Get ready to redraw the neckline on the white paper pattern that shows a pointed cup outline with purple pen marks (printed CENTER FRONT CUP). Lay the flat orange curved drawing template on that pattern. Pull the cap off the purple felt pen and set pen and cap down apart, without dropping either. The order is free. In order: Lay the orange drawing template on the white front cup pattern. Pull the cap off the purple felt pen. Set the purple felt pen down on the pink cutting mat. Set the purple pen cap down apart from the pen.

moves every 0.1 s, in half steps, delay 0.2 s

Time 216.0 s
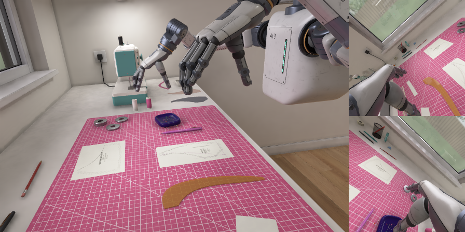C522 R477553459500600500401500486096t515488623i521606624m504606625r487607622l472604602e528525523 L518525356501600499599499514096t515512623i521394624m504394625r487393622l472396602e589524338

hold
Lm500502500
Li498500500m500519499r500511501l500502501
Li496500500m500544485r500542494l502524507
Li495500500m502556462r502564467l506554496
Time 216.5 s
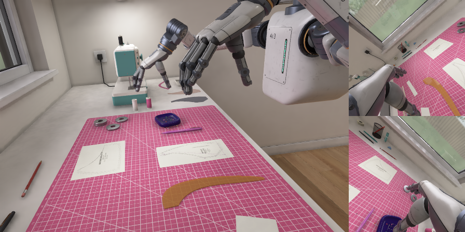C522 R477553459500600500401500486096t515488623i521606624m504606625r487607622l472604602e528525523 L518525356501600499599499514096t515512623i521394624m504395625r487393622l472396602e589524338

Li496500500m502543456r503553448l507562468
Lm502519467r502525453l504539454
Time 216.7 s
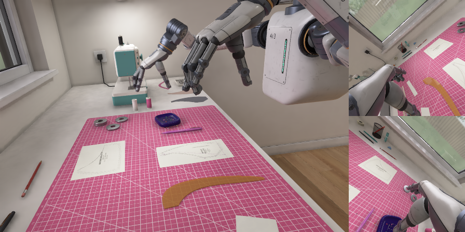C522 R477553459500600500401500486096t515488623i521606624m504606625r487607622l472604602e528525523 L518525356501600499599499514087t515512623i518395624m504426618r487421621l473409608e589524338

Lr501504475l501512464
Lm500501494l501500483
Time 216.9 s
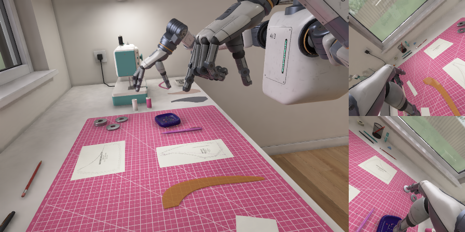C522 R477553459500600500401500486096t515488623i521606624m504606625r487607622l472604602e528525523 L518525356501600499599499514072t515512623i516395624m506455586r490460582l478458588e589524338

Lm500500496r500500497l501500495
Rm500498500 Ll501500496
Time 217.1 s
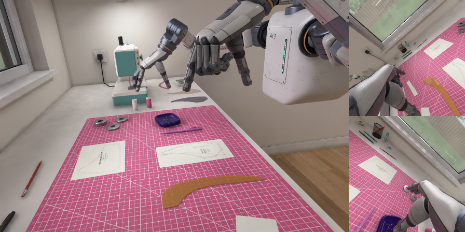C522 R477553459500600500401500486096t515488623i521606624m504606625r487607622l472604602e528525523 L518525356501600499599499514072t515512623i515395624m506456578r490460568l478461564e589524338

Ri498500500m500481499r500489501l500498501 Ll500500498
Ri496500500m500456485r500458494l502476507
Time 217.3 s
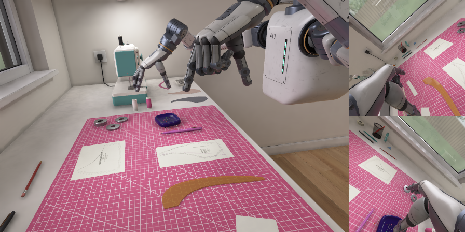C522 R477553459500600500401500486096t515488623i521606624m504606625r487607622l472604602e528525523 L518525356501600499599499514072t515512623i515395624m506456576r490460567l479461561e589524338

Ri495500500m502444462r502436467l506446496
Rm502457456r503448447l507438468
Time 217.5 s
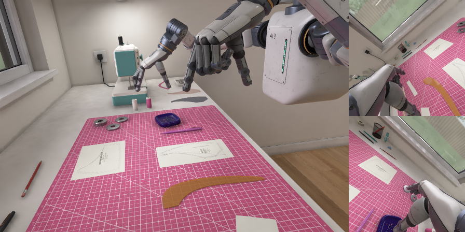C522 R477553459500600500401500486096t515488623i520606624m504595625r487600622l472603603e528525523 L518525356501600499599499514072t515512623i515395624m506456575r490460566l479461560e589524338

Ri498500500m502481467r502476454l504461454
Rr501496475l502487462
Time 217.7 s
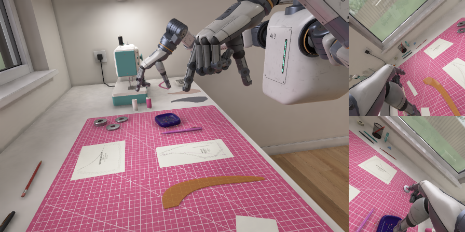C522 R477553459500600500401500486076t515488623i517605624m505554601r488552604l476565606e528525523 L518525356501600499599499514072t515512623i515395624m506456575r490460566l478461560e589524338

Rm500499494r500500493l500501484
Rm500500496l501500495 Lt500499501i500502501
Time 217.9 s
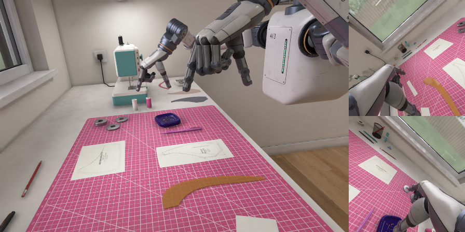C522 R477553459500600500401500486071t515488623i516604624m506544580r490540571l478538570e528525523 L518525356501600499599499514072t515512623i515395624m506456575r490460566l478461560e589524338

Rr500500498 L497514504500508500500t500488502i500516500
Rl500500498 L495534512500522500500t500488501
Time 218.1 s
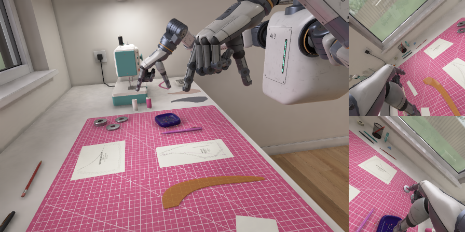C522 R477553459500600500401500486072t515488623i516605624m506544577r490540568l478539562e528525523 L518525356501600499599499514072t515512623i515395624m506456575r490460566l478461560e589524338

L491558516500536500500t500486501i500512498
Rl500500499 L488574516500546500500t500492500i500511486
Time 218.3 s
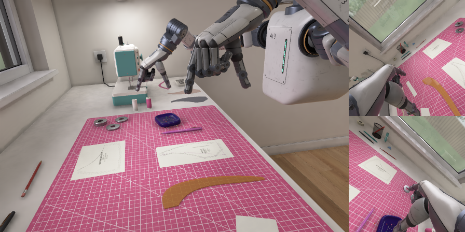C522 R477553459500600500401500486072t515488623i516605624m506544575r490540567l479539561e528525523 L518528357501600499600499510062t515508624i515405626m506456575r490460566l478461560e589525338

L487582518500552500500i501512484
L488584524500554500500t500500497
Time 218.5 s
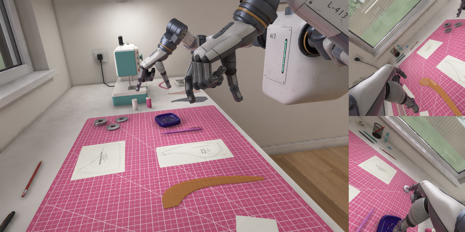C522 R477553459500600500401500486072t515488623i516605624m506544575r490540566l478539560e528525523 L517535359501600499600499494049t515498627i515411623m506456575r490460566l478461560e593526338

L490586528501556502500t500495494
L491586525501556502500t501490486
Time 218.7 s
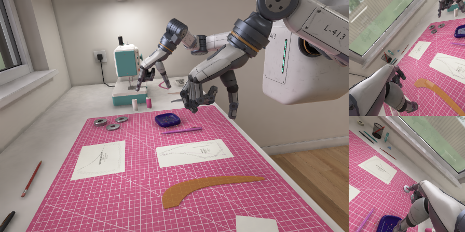C522 R477553459500600500401500486072t515488623i516605624m506544575r490540566l478539560e528525523 L515544361501600499597499474042t515496625i516422611m506456575r490460566l478461560e595528338

L491584521500554500500t500489483
L489584517500556500500t501492493i500502499m500500499
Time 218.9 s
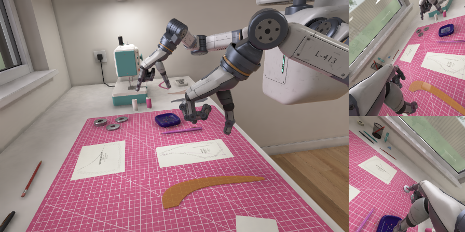C522 R477553459500600500401500486072t515488623i516605624m506544575r490540566l478539560e528525523 L515553364501600499589499454039t516493622i516423608m506456575r490460566l478461560e596532339

L487584518500556500500t499500505i500504498m500500498r500499498l500500498
L485586522498556501500t500501501i499500500m500501500r500499500l501500500
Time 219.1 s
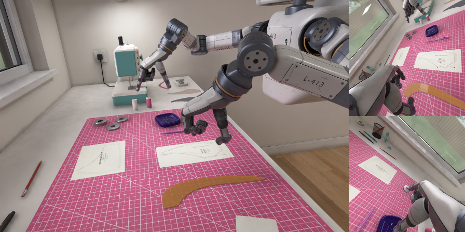C522 R477553459500600500401500486072t515488623i516605624m506544575r490540566l478539560e528525523 L514563366501600499578499437031t516485610i516423608m506456575r490460566l478461560e594537340

L485582519498554501500t499501498i499500500
L491580516500552500500t499496495i500502500m500500499r500500499l500500499
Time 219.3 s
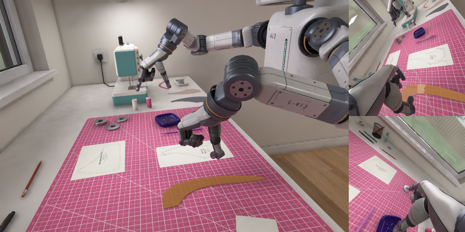C522 R477553459500600500401500486072t515488623i516605624m506544575r490540566l478539560e528525523 L512572369501600499562499422029t516485614i516425607m506456573r490460565l478461559e590542343

L495568512500542500500t499501499i500499500m500499500r500501500l500500501
L499550507498532501500t500498500i500502499m500500499r500500499l500500499
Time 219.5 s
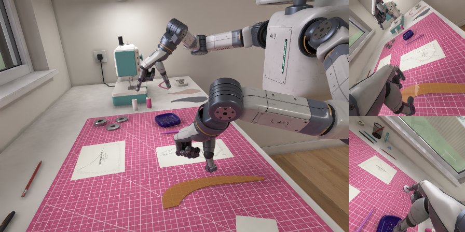C522 R477553459500600500401500486072t515488623i516605624m506544575r490540566l478539560e528525523 L511581371500600499545499411029t516485611i516424607m506457574r490459566l479461559e584546346

L501530502498520501500t501500496i500497500m500500501r500500501l500500501
Lt501499496
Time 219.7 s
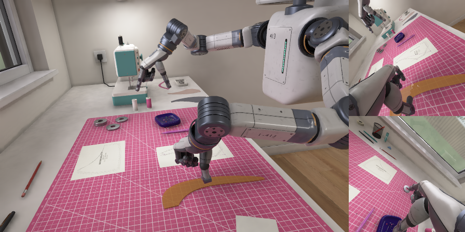C522 R477553459500600500401500486072t515488623i516605624m506544575r490540566l478539560e528525523 L511589372500600499532499405028t515484611i516425607m506456573r490460565l479461559e580549349

hold
hold
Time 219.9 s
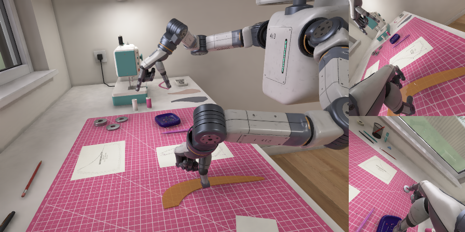C522 R477553459500600500401500486072t515488623i516605624m506544575r490540566l478539560e528525523 L511591372500600499526499403027t516483609i516425607m506457574r490460566l479461559e578550351

L500502500
L501514502
L502524504
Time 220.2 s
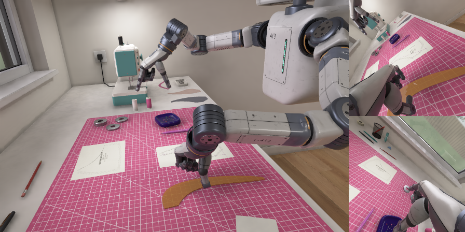C522 R477553459500600500401500486072t515488623i516605624m506544575r490540566l478539560e528525523 L511591372500600499526499403028t516483607i516423607m506456574r490460566l478461559e578550351

L502528504
L501524502
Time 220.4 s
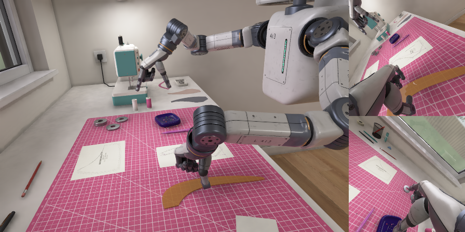C522 R477553459500600500401500486072t515488623i516605624m506544575r490540566l478539560e528525523 L511592372500600499526499403028t516483607i516423607m506456574r490460566l478461559e578550351

L501516502
hold
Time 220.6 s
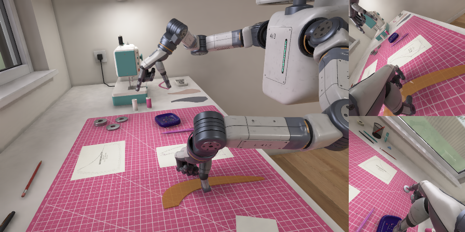C522 R477553459500600500401500486072t515488623i516605624m506544575r490540566l478539560e528525523 L511595372500600499526499403028t516483607i516423607m506456574r490460566l478461559e579552352

L500504500500502500500
Lt500495500i500504501
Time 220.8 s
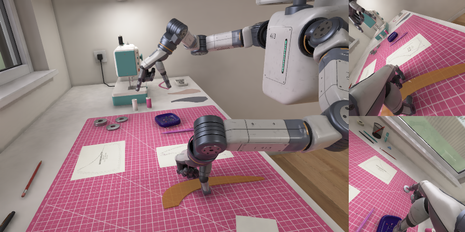C522 R477553459500600500401500486072t515488623i516605624m506544575r490540566l478539560e528525523 L511597373500600499526499403028t516483607i516423607m506456574r490460566l478461559e579552352

hold
Lt500495500i500505501
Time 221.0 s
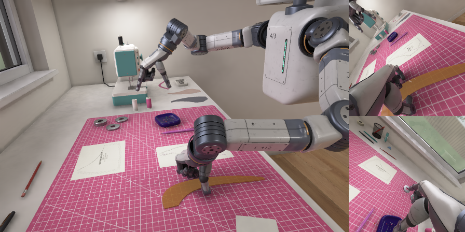C522 R477553459500600500401500486072t515488623i516605624m506544575r490540566l478539560e528525523 L511597373500600498526499403028t516483607i516423607m506456574r490460566l478461559e579552352

Lt501497500i501505501
hold
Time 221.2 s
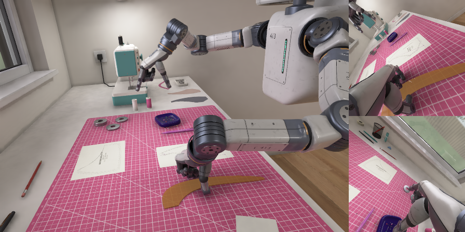C522 R477553459500600500401500486072t515488623i516605624m506544575r490540566l478539560e528525523 L511597373499600499525499403024t516480607i516425607m506456574r490460566l478461559e579552352

Li500505501
Lt500499500i500505501
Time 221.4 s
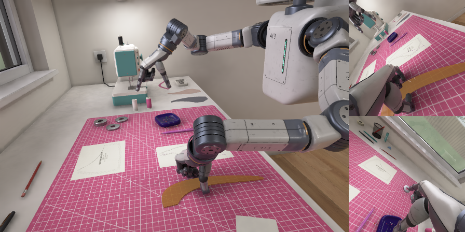C522 R477553459500600500401500486072t515488623i516605624m506544575r490540566l478539560e528525523 L511597373499600499525499403021t516478607i517428607m506456574r490460566l478461559e579552352

Lt499502500i500501500
Lt500498499i501503499m500500498r500500498l501500499
Lt500495498i501506497m500500497r500500497l501500497
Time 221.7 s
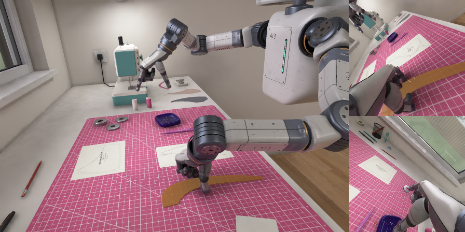C522 R477553459500600500401500486072t515488623i516605624m506544575r490540566l478539560e528525523 L511596373499600499525499403020t517478607i517430608m506456574r490460566l478461559e579552352

Lt500494498i501507497
L502502499t500492497i501509497m500500497r500500497
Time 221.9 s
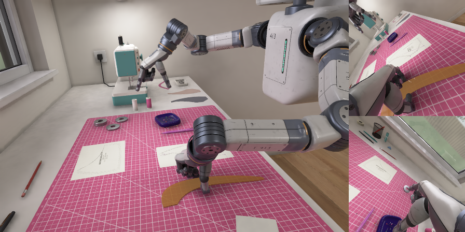C522 R477553459500600500401500486072t515488623i516605624m506544575r490540566l478539560e528525523 L511597373499600499525499403020t517479607i517431607m506456574r490460566l478461559e579552352

L502492499m500500497r500500497l501499497
L502478499m500500497
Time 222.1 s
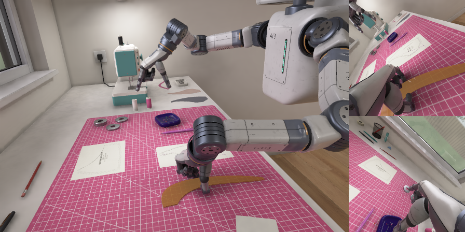C522 R477553459500600500401500486072t515488623i516605624m506544575r490540566l478539560e528525523 L511597373499600499525499403020t517478607i517430607m506456572r490460564l479461557e579552352

L500466500t500493498m500500497r500500497
L500466500m500500497r500500497l500500498
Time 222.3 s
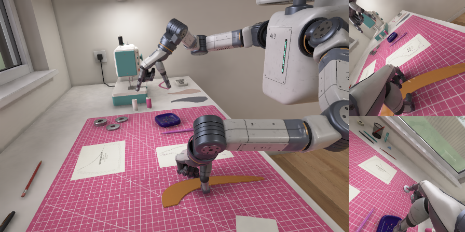C522 R477553459500600500401500486072t515488623i516605624m506544575r490540566l478539560e528525523 L512596373500600499525499403020t517478607i517430608m506456570r490460562l479461556e579552352

L499480498
L497492499m501500497r500499497l500500498
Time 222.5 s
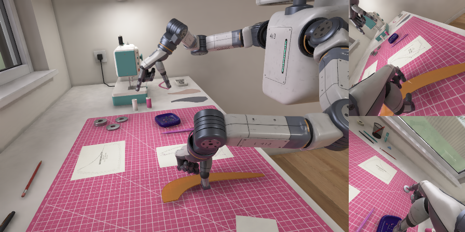C522 R477553459500600500401500486072t515488623i516605624m506544575r490540566l478539560e528525523 L512592373500600498525499403019t517478607i517430608m506456568r490460560l479460554e579551351

hold
L501500502
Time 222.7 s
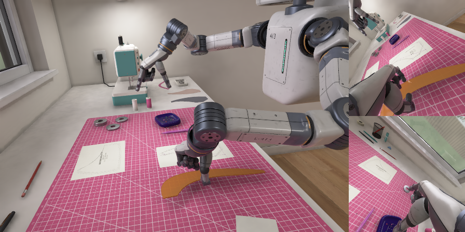C522 R477553459500600500401500486072t515488623i516605624m506544575r490540566l478539560e528525523 L511590372499600498525499403019t517478607i517430608m506456566r490460559l479460553e579550351

Lm500499498r499499499l500499499
Rt500505501i499495501 L500500504
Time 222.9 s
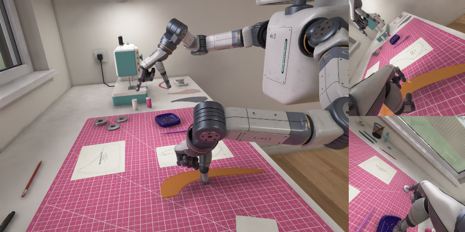C522 R477553459500600500401500486072t515488623i516605624m506544575r490540566l478539560e528525523 L511590373500600499525499403019t517478607i517430608m507456564r490459557l479460552e578550351

Rt500512501i499489501 L495494525
Rt500512501i500488501 L493486551r500498499l500499499
Rt500512499i500487495 L490482574
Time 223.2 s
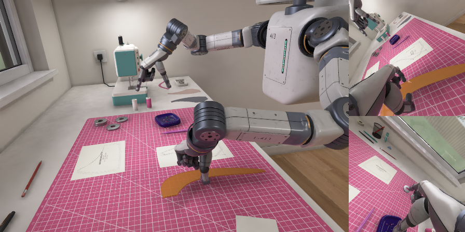C522 R477553459500600500401500486070t515489623i515604624m506544575r490540566l478539560e528525523 L511590373500600499525499403020t517478607i517430608m507455563r490459557l478459551e578550351

Rt500511493i500487488 L488482588500498500500
Rt500513486i501487483 L487488598
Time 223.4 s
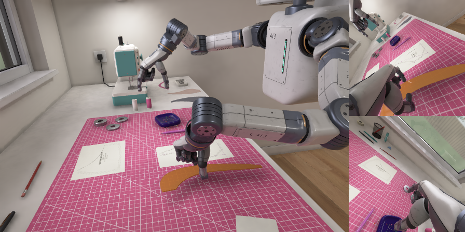C522 R477553459500600500401500486056t515498624i515595625m506544575r490540566l478539560e528525523 L511588378500600499525499403020t517478607i517430608m507455563r490458556l478459551e578551352

Rt500511484i501489487 L485496603
Rt501510488i502490494 L488508604
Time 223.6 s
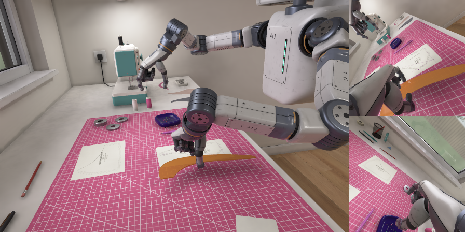C522 R477553459500600500401500486045t515505623i515586620m506544575r490540566l478539560e528525523 L509586388500600498526498403020t517478607i517430608m507455563r490457556l478458551e575552354

Rt501512494i501490499 L492518600
Ri500495500 L496532577
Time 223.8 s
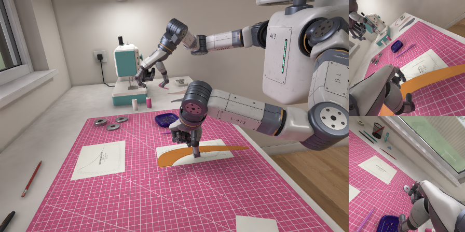C522 R477553459500600500401500486032t516513612i516578609m506544575r490540566l478539560e528525523 L508586399500600498526498403020t517478607i517430608m507455563r490457556l478458550e572554357

Rt501509500i500495500 L500544546
Rt500499499i501497498m500500499 L501544522
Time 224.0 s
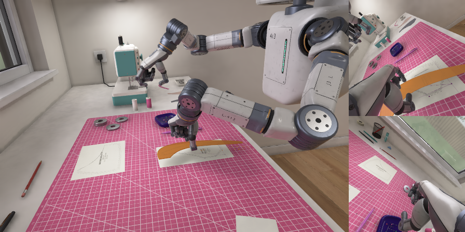C522 R477553459500600500401500486024t516519607i517572608m506544575r490540566l478539560e528525523 L507588410500600498526498403020t517478607i517430608m507455563r490457556l478458550e569557362

Rt501504498i502490496m500500497r500501498l501500498 L498532505t500494498i501507498
Rt500500499i500498500m501500500r500501500l501500500 L498516501t500498499i500502499
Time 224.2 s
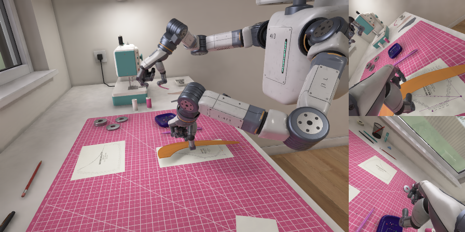C522 R477553459500600500401500486016t517525607i517569608m506544575r490540566l478539560e528525523 L507593416500600498526498403020t517478607i517430608m507455563r490457556l478458550e568559365

Rt500502500m500500501 Lt500501500i500499500
Rt500501500i500499501m500500501r500500501 Lt499504500i499496500
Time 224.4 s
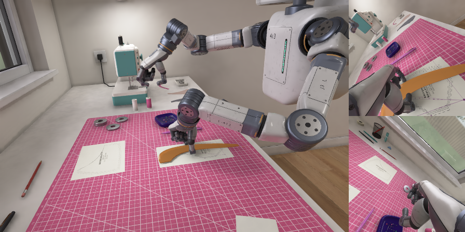C522 R477553459500600500401500486015t517525606i518566606m506544573r490540566l479539559e528525523 L506596417500600498526499403020t517478607i517430608m507455563r490457556l478458550e569561366

Rt501509497i502491496m500500498r500500498l500500498 Lt499506500i499494500
Rt501501500i500501500m500500501r500499500l499500500 Lt499506500i499492500m500501505r500502504l500502504
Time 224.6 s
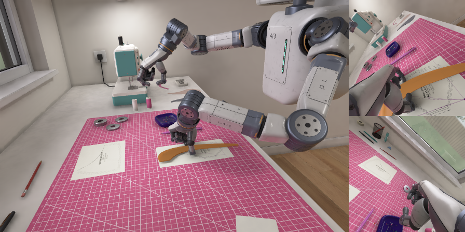C522 R477553459500600500401500486012t517527606i518565607m507544574r490541566l479539559e528525523 L506596417500600499526499403020t517478607i517430607m507455563r490457556l478458550e569561366

Rt500499501m500500501l500500501 Li499493500m500502507r500501504l500501503
Rr500500501l500500501 L501504497t500503500i499495500m500502508r500502507l501502506
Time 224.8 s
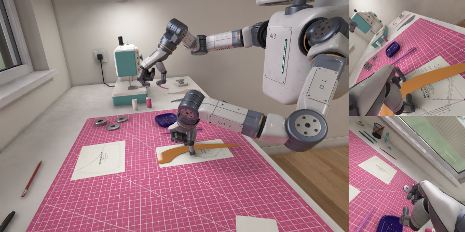C522 R477553459500600500401500486009t517529605i518562606m506544573r490540566l479539559e528525523 L506597417500600499526499403023t516480606i517429607m507455563r490457556l478458550e569561366

Li500497501m500500506r500500504l501501503
Lt500501500m499499505r500501506l501501505
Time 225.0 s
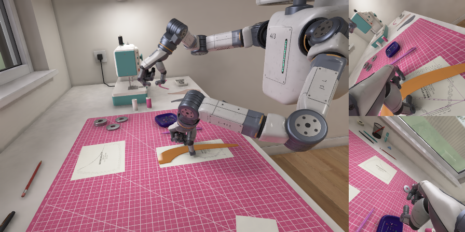C522 R477553459500600500401500486008t518530605i518563607m506544574r490540565l478539559e528525523 L506596417500600499526499403027t516482607i516423607m507457567r490458559l478460553e569561366

Lt500497500i500504500m500499502r500501503
Lt501494499i501507499m500500498r500500499l500499500
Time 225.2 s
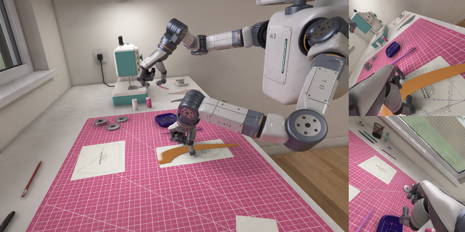C522 R477553459500600500401500486011t517528606i518566607m506544574r490540566l479539560e528525523 L506596417499600499526499403028t516483607i516422607m507457571r490459562l479461556e569561366

Lt501492498i501509498l501500497
R502502499500502500500 L501500497t501494499i501506499m500500497r500500497l501500497
